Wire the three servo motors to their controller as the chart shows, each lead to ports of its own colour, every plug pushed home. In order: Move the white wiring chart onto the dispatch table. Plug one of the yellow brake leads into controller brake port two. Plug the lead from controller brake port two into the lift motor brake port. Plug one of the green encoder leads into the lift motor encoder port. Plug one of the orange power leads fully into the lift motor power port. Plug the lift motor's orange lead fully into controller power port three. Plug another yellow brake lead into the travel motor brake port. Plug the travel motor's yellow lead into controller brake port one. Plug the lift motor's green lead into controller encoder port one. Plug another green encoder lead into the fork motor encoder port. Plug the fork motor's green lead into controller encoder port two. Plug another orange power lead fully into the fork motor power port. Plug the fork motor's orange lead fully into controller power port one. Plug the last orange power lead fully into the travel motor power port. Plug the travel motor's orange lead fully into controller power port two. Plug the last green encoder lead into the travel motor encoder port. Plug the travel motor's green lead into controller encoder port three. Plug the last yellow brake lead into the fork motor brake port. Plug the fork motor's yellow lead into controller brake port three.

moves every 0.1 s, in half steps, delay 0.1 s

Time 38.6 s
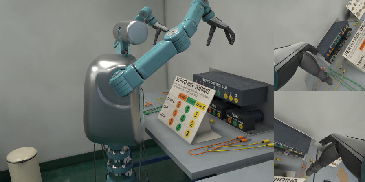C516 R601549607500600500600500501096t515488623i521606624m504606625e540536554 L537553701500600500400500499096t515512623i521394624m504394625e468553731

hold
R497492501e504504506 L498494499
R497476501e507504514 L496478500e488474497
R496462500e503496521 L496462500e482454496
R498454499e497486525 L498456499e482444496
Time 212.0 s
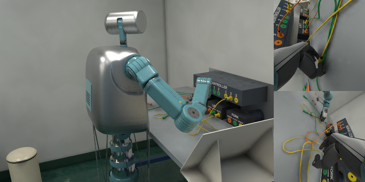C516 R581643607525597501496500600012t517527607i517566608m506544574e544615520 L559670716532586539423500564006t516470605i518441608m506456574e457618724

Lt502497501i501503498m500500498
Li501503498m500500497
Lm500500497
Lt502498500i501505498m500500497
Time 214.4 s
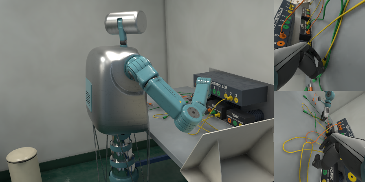C516 R581643607525597501496500600012t517527607i517566608m506544574e544615520 L562666714532587538423500564000t518464605i519447606m507456565e459618724

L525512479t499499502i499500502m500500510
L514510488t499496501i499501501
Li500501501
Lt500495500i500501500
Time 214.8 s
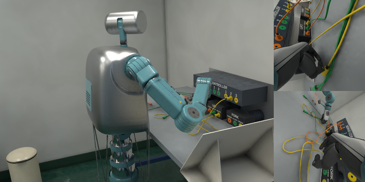C516 R582643607525597501496500600012t517527607i517566608m506544574e544615520 L567668710532587538423500564000t517463606i519448608m507457572e465621720

Lt500496500
Lt500500499i500502499m499500500
L500490500t500502499i500500499
L500474500t500507500i499493500
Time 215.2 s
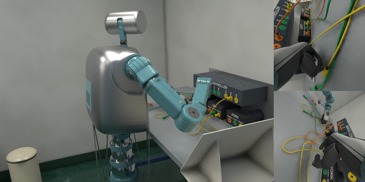C516 R582643607525597501496500600012t517527607i517566608m506544574e544615520 L567668710532587538423500564000t517460607i519448608m506456574e465621720

L494468506t500510502i498487500
L486474512t500510501i498488500
L478484517500498500500t500506500
L474490522
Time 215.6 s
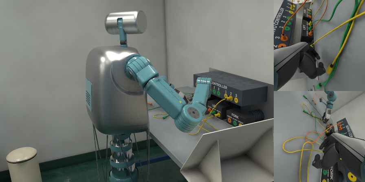C516 R582643607525597501496500600012t517527607i517566608m506544574e544615520 L566663711532587539423500564008t517470607i518437608m506456574e463619723

L474496522i500499500
L475498521
L483498514500498500500
L491500505
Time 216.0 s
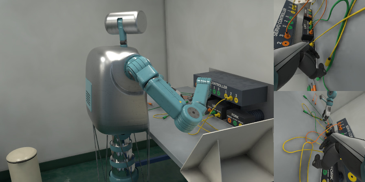C516 R582643607525597501496500600012t517527607i517566608m506544574e544615520 L560661715532587539422500563012t517472607i517434608m506456574e458616726

L498500501
hold
hold
L507518500500494500500
L512534500500488500500
